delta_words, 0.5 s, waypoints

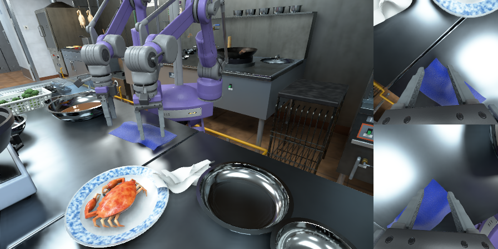R -308 322 696, 0 100 0, -9 0 100, 55. L -127 322 562, 0 100 0, -98 0 -20, 55. Camera 1181, -2 46 89, 100 5 0

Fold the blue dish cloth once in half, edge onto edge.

R left 4 near 6 ccw 4 L left 5 near 6 cw 3
